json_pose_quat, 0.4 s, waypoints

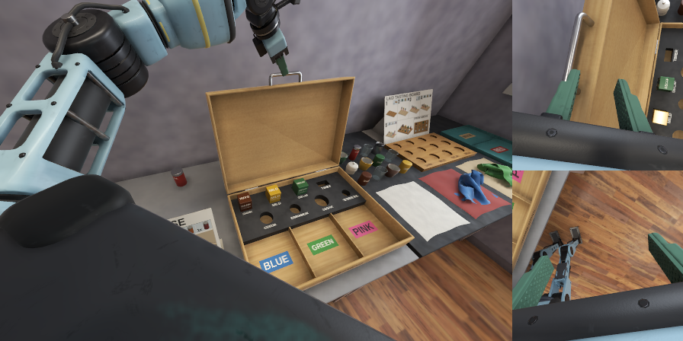R 410 -434 1237, 0 0 -100, 0 -100 0, 110. L 667 229 1324, 64 -15 -75, -64 -64 -42, 41. Base. Head 26 43. Camera 88 36 1446, 66 32 -68, 43 -90 0
{"right": {"position": [0.410, -0.434, 1.237], "rotation": [0.000, -1.000, 0.000, 0.000], "gripper": 0.110}, "left": {"position": [0.667, 0.229, 1.324], "rotation": [0.083, -0.838, 0.418, -0.341], "gripper": 0.041}, "base": [0.000, 0.000, 0.000], "head": [0.449, 0.751]}

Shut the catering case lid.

{"right": {"rotation": [0.000, -1.000, 0.000, -0.001]}, "left": {"position": [0.697, 0.254, 1.328], "rotation": [0.085, -0.838, 0.416, -0.343], "gripper": 0.044}, "head": [0.448, 0.752]}
